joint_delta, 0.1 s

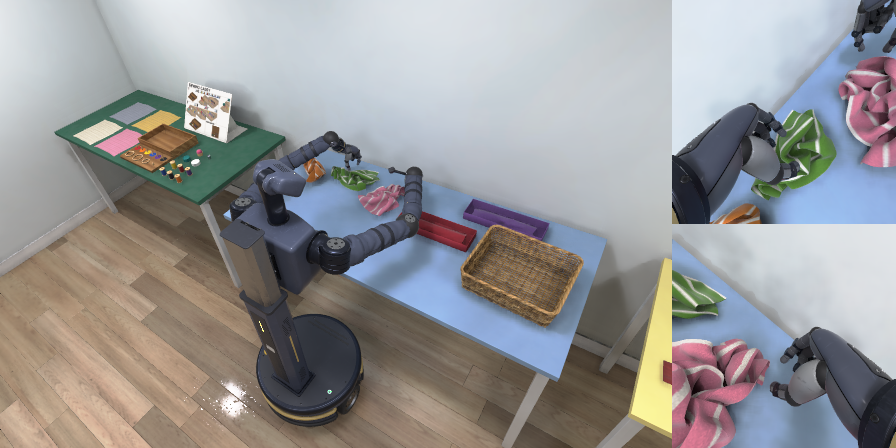R joints 78 23 -72 51 76 -47 12, 770 -129 61, 7 22 -97, 95 28 13, 19, tips 15 23 125, 16 71 126, 6 43 72, -10 41 63, -22 39 59. L joints 79 26 -60 71 57 -75 24, 707 140 138, 0 0 -100, -97 26 0, 27, tips 15 -18 125, 15 -76 125, 6 -43 74, -10 -40 66, -22 -39 59. Torso joints 584. Base. Camera -640 -870 1336, 55 48 -69, 58 -81 -10

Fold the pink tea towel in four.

R495498510501521509400501t500500500i500500500m500500502r500500501l500500500 L500500500500500500500501t500500500i500500500m500500500r500500499l500500500
